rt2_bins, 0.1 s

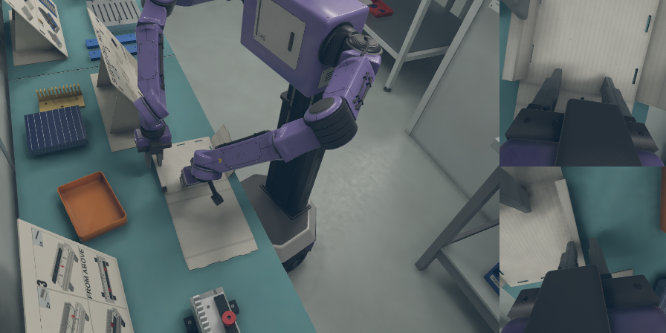R 541 -14 899, 6 -2 -100, 96 -28 6, 22. L 463 91 870, -12 -49 -87, -97 24 0, 66. Base. Camera 877 742 1820, -46 -47 -75, -79 61 10

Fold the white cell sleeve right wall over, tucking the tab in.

0 128 128 128 128 128 128 196 128 128 128 128 128 128 76 128 128 128
